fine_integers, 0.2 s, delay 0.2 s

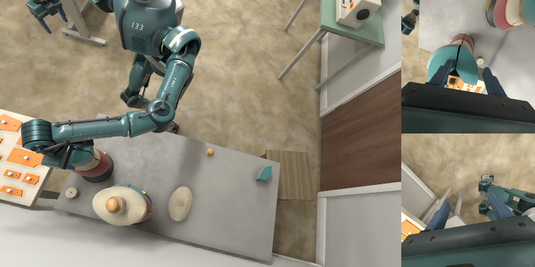R 281 -308 1047, 0 0 -100, -99 -15 0, 79. L 576 253 1107, 0 0 -100, 81 59 0, 65. Base. Camera 489 594 1835, -35 -13 -93, -67 72 15
28133,-30838,104709,-23808,20453,7,7926,57567,25330,110657,-14291,-27973,85,6507,0,0,0

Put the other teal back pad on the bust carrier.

28133,-30837,104711,-23808,20453,7,7926,57085,25786,113037,-14876,-27663,81,7842,2,16,1
